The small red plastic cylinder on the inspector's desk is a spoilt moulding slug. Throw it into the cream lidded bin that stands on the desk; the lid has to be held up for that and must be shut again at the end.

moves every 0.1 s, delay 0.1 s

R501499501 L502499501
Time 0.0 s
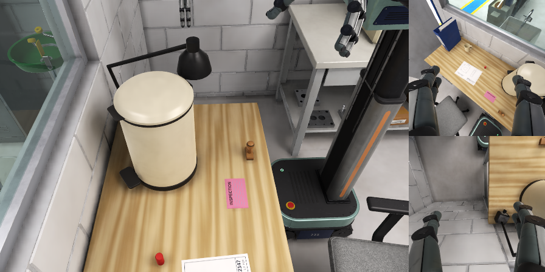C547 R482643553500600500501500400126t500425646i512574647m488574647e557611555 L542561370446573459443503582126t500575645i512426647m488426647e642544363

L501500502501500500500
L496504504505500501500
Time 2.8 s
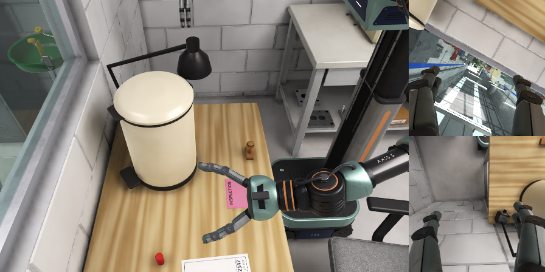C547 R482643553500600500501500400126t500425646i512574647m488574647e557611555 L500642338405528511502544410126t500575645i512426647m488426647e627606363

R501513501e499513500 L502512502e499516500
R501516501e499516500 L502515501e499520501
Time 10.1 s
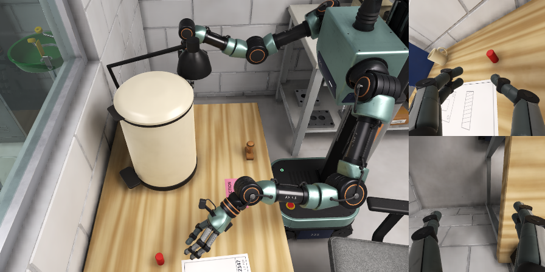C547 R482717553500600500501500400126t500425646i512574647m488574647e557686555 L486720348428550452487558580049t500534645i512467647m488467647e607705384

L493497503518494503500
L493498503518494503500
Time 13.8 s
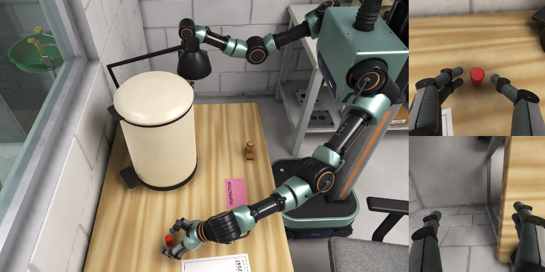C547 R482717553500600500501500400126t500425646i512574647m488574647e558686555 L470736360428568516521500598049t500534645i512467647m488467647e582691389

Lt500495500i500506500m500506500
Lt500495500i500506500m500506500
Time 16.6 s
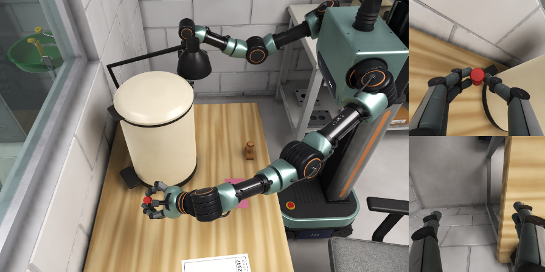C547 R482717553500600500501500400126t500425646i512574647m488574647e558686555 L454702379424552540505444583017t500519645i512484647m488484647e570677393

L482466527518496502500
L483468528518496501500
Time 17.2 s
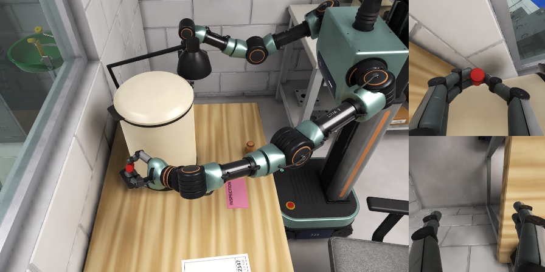C547 R482718553500600500501500400126t500425646i512574647m488574647e558686555 L442681397420532550500416554017t500519645i512484647m488484647e562669401

L489472525515498500500
L492478521513499500500
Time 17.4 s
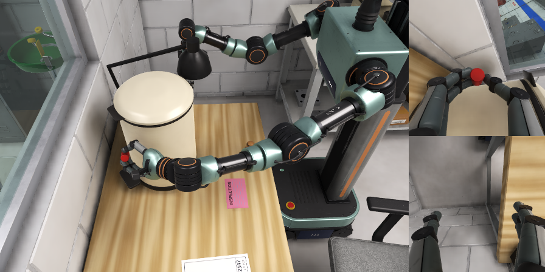C547 R482718553500600500501500400126t500425646i512574647m488574647e558686555 L439677401419528551499412547017t500519645i512484647m488484647e561668402

L495482515510499500500
L499490509
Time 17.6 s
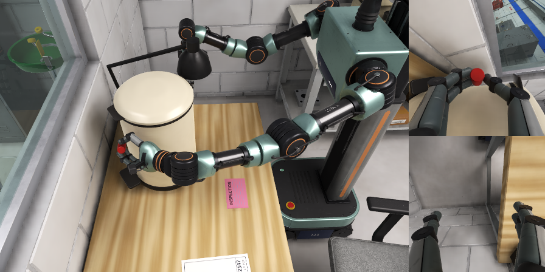C547 R482718554500600500501500400126t500425646i512574647m488574647e558686555 L437672405419523553498408538017t500519645i512484647m488484647e559665404

Lt500495499i500505498
L503499501500500500500
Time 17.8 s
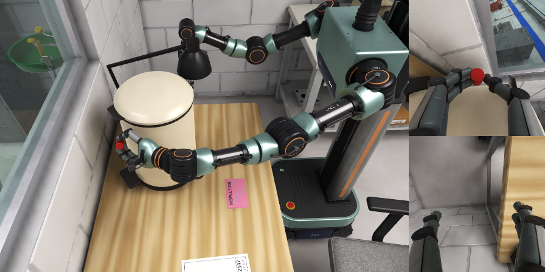C547 R482718554500600500501500400126t500425646i512574647m488574647e558686555 L437671406418522553498407536017t500519645i512484647m488484647e559665405

hold
hold
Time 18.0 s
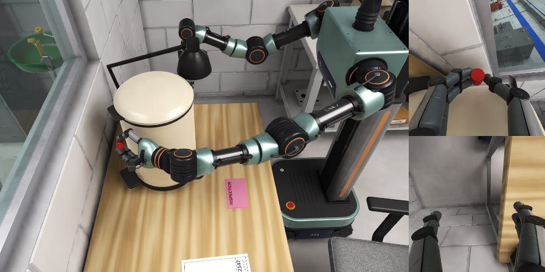C547 R482718553500600500501500400126t500425646i512574647m488574647e558686555 L437671406418522553498407536017t500519645i512485646m488484647e559665405

hold
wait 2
L504498502
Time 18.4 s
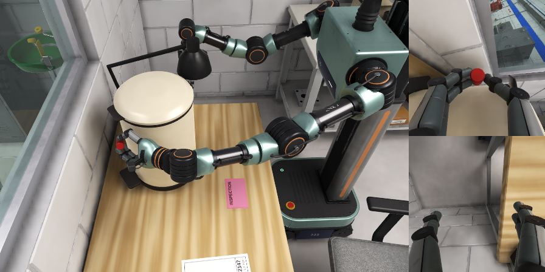C547 R482718553500600500501500400126t500425646i512574647m488574647e558686555 L437671406418522553498407536017t500519645i512485646m488484647e559665405

hold
hold
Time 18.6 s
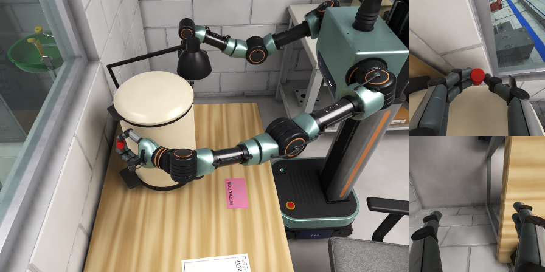C547 R482718554500600500501500400126t500425646i512574647m488574647e558686555 L437671406418522553498407536017t500519645i512485646m488484647e559665405

hold
L499498509503500501500
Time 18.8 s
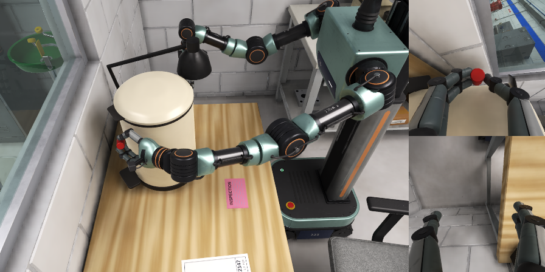C547 R482718553500600500501500400126t500425646i512574647m488574647e558686555 L437671406418522553498407536017t500519645i512485646m488484647e559666405

L496497518507500501500
L494495522508500501500
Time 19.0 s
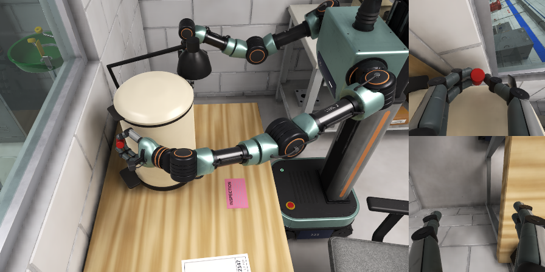C547 R482717553500600500501500400126t500425646i512574647m488574647e558686555 L436671408418520554499406533017t500519645i512485646m488484647e559666405

L495493521507499501500
L498486514505500501500
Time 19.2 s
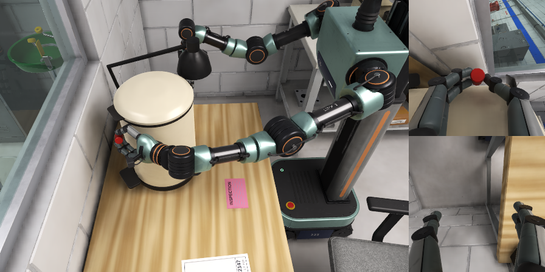C547 R482718554500600500501500400126t500425646i512574647m488574647e558686555 L435670413418517555499404528017t500519645i512485646m488484647e558666407

L501481507502500501500
L502475501498500502500
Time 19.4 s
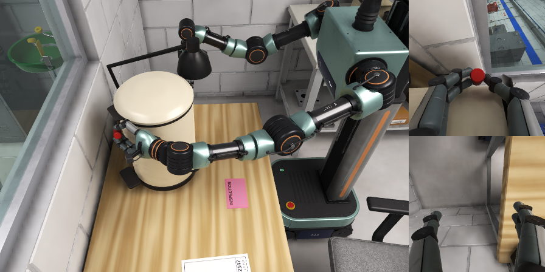C547 R482718554500600500501500400126t500425646i512574647m488574647e558686555 L434667415418515556499403525017t500519645i512485646m488484647e557666408

L503474501495501502500
L503469501493502503500
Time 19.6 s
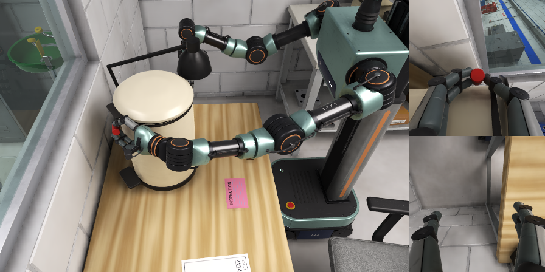C547 R482717553500600500501500400126t500425646i512574647m488574647e558686555 L434663415418515555501404527017t500519645i512485646m488484647e557665408

L504468502491502503500
L505466502488503504500
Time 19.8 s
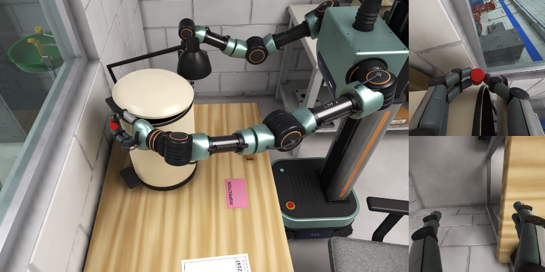C547 R482717553500600500501500400126t500425646i512574647m488574647e558686555 L434657414419516556503405532017t500519645i512485646m488484647e556661408

L506465503486504505500
L508462504484504506500
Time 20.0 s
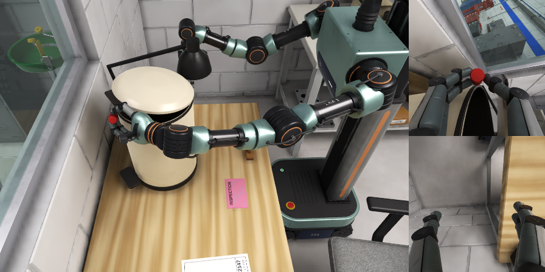C547 R482717553500600500501500400126t500425646i512574647m488574647e558686555 L434650414419518556507408540017t500519645i512485646m488484647e556657408

L510463505483504506500
L512462507483505507500
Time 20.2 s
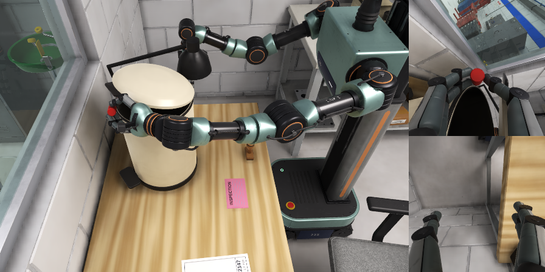C547 R482718553500600500501500400126t500425646i512574647m488574647e558686555 L436641415420521556514416552017t500519645i512485646m488484647e556650408

L513464508483505507500
L514466509483505507500
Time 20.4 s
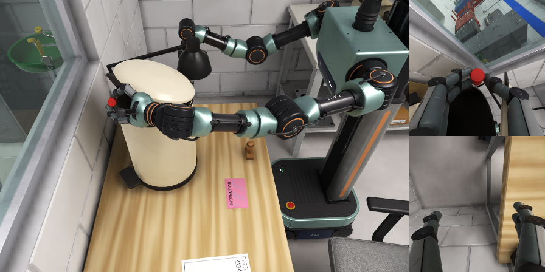C547 R482718553500600500501500400126t500425646i512574647m488574647e558686555 L438635415421523557519421558017t500519645i512485646m488484647e555648408

L516467510483506506500
L518468511483506506500
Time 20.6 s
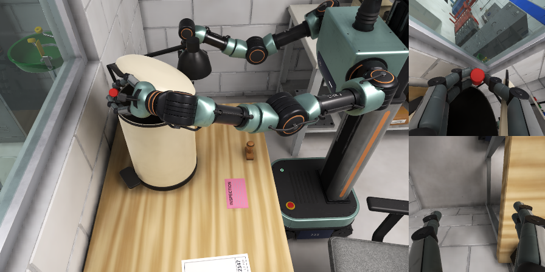C547 R482717553500600500501500400126t500425646i512574647m488574647e558686555 L440629417422526557525430566017t500519645i512485646m488484647e555645409

L520466513483506507500
L522468514484506507500
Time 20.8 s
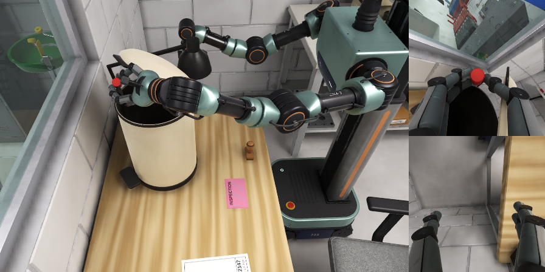C547 R482718553500600500501500400126t500425646i512574647m488574647e558686555 L445621419423530557533442575017t500519645i512485647m488484647e555642410

L524469515486506506500
L523474514489505504500
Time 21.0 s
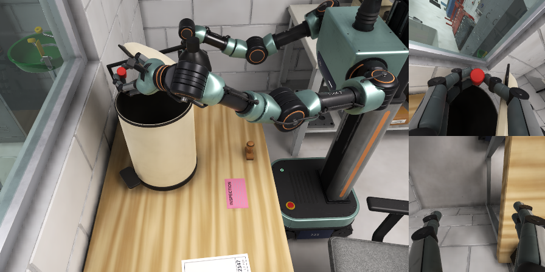C547 R482718553500600500501500400126t500425646i512574647m488574647e558686555 L448616421424531557537450578017t500519645i512485646m488484647e555642410

L519481512492503503500
L512489508496502502500
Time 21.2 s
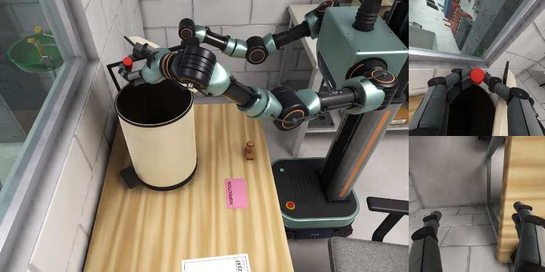C547 R482718554500600500501500400126t500425646i512574647m488574647e558686555 L452611424425533557541456580017t500519645i512485647m488484647e555642410

hold
hold
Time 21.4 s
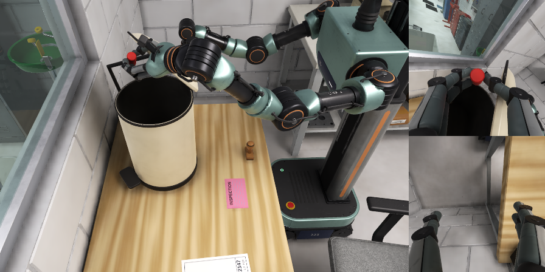C547 R482717554500600500501500400126t500425646i512574647m488574647e558686555 L454610425425534557542459581017t500519645i512485646m488484647e555642411

L501499501
Lt500496499i500504499m500503499
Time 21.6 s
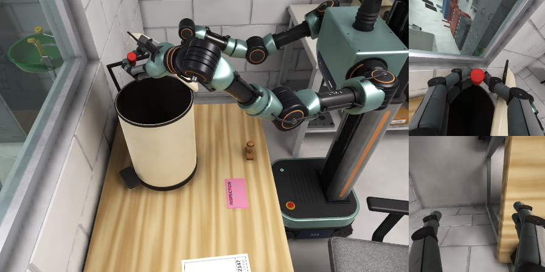C547 R482718553500600500501500400126t500425646i512574647m488574647e558686555 L454610425425534557543458580017t500519645i512485646m488484647e555642411

Lt500499500i500501500m500501500
Lt500501500i500499500m500499500
Lt500502500i500498500m500498500
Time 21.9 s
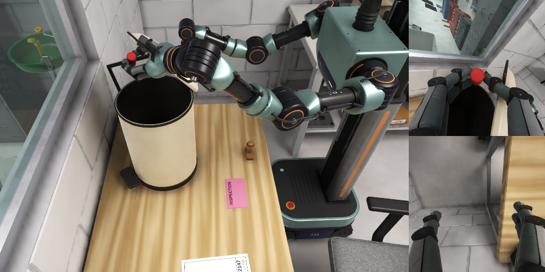C547 R482717553500600500501500400126t500425646i512574647m488574647e558686555 L454610425425534557543458580018t500519646i512484647m488484647e555642411

Lt500504500i500497500m500497500
Lt500505500i500496500m500496500
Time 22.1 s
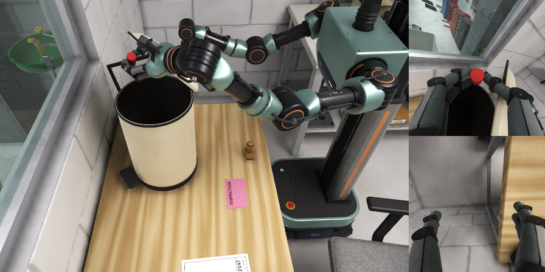C547 R482717553500600500501500400126t500425646i512574647m488574647e558686555 L454610425425534557543458580020t500520646i512483647m488483647e555642411

Lt500512500i500489500m500489500
Lt500513500
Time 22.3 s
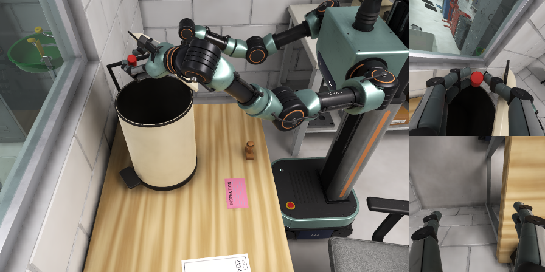C547 R482717553500600500501500400126t500425646i512574647m488574647e558686555 L454610424425534557543458580025t500523645i512480647m488480647e555642411

Lt500513500
hold
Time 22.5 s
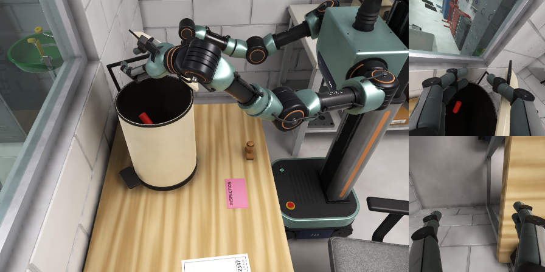C547 R482717553500600500501500400126t500425646i512574647m488574647e558686555 L454610424425534557543458580037t500529645i512475647m488475647e555642411

Lt500506500
Lt500503500
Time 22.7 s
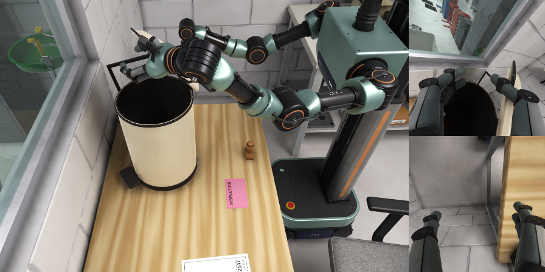C547 R482717553500600500501500400126t500425646i512574647m488574647e558686555 L454610424425534557543458580045t500534645i512472647m488472647e555642411

L500501501t500501500
L493508496503498498500t500499500
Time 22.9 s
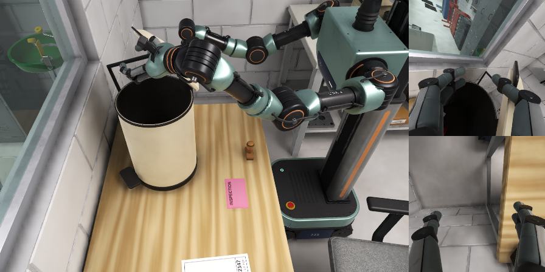C547 R482718553500600500501500400126t500425646i512574647m488574647e558686555 L454610425425534557543458580048t500536645i512472647m488471647e555642411

L485517490507497496500t500498500
L481525486512495495500t500497500
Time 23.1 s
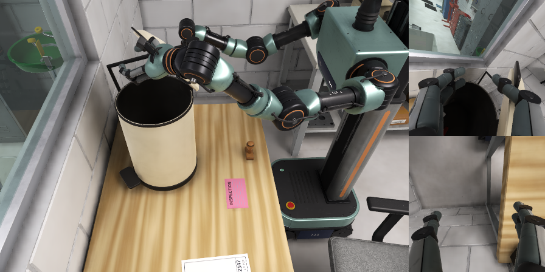C547 R482717554500600500501500400126t500425646i512574647m488574647e558686555 L452612423425533557541455580047t500536645i512472647m488471647e555641410

L480530485514494494500t500497500
L482533487516493493500t500497500
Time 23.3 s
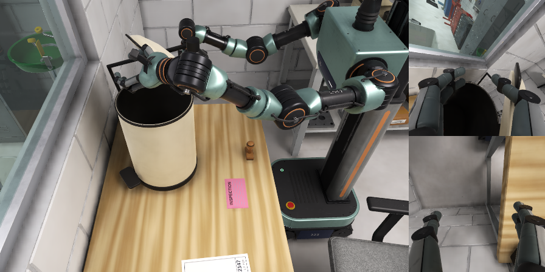C547 R482718554500600500501500400126t500425646i512574647m488574647e558686555 L448616421425532558538449577046t500535645i512472647m488471647e555641410

L485531489516493493500
L488533492517493492500t500498500
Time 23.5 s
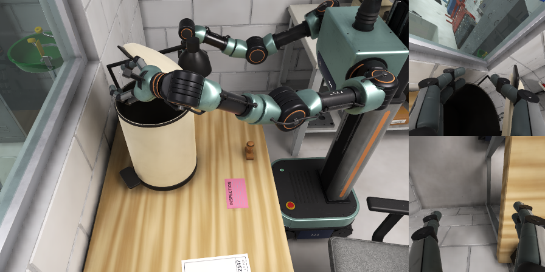C547 R482718553500600500501500400126t500425646i512574647m488574647e558686555 L443625418424529558530436571044t500533645i512471647m488471647e556643409

L490531494517494492500
L491533496517494492500t500499500
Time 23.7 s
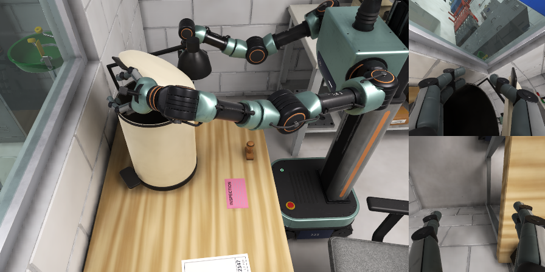C547 R482717553500600500501500400126t500425646i512574647m488574647e558686555 L441629416423527557524429566043t500532645i512471647m488471647e556643408

L493532497516494493500
L495534498516495493500
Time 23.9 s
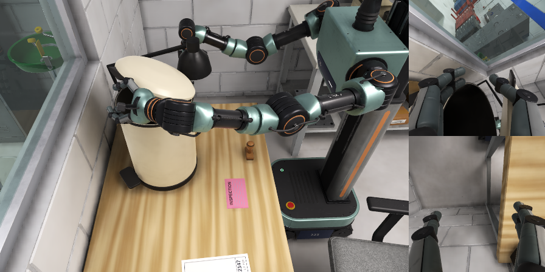C547 R482717553500600500501500400126t500425646i512574647m488574647e558686555 L438636415422525558517420558042t500531645i512471647m488471647e556646408

L496534500516495493500
L497533501516495493500
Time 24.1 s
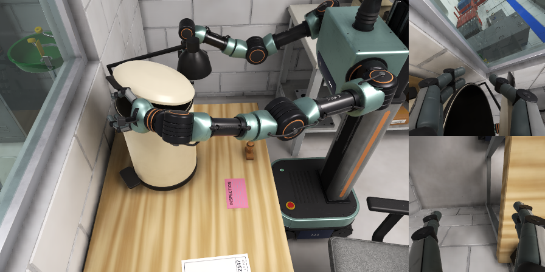C547 R482718553500600500501500400126t500425646i512574647m488574647e558686555 L437644414421522557511413549042t500531645i512471647m488471647e556650408

L499532502514496494500
L501529502512497495500
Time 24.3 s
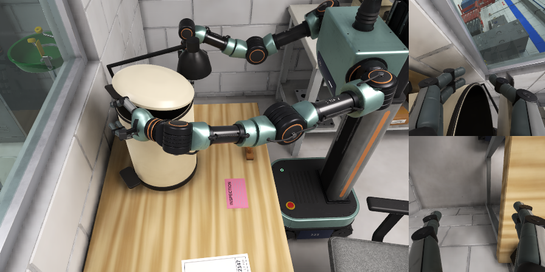C547 R482718553500600500501500400126t500425646i512574647m488574647e558686555 L435651414420520557504408539042t500531645i512471647m488471647e556654408

L502526503509498496500
L503521503507498497500
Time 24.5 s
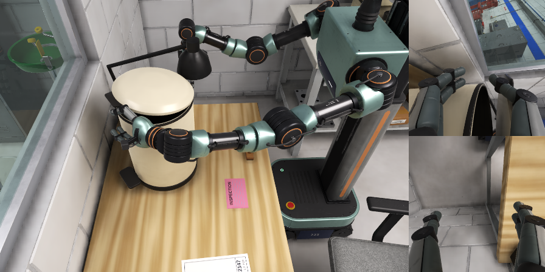C547 R482718553500600500501500400126t500425646i512574647m488574647e558686555 L435657414420518557500405530042t500531645i512471647m488471647e556659408

L503520503506498498500t500501501
L503517503505499498500
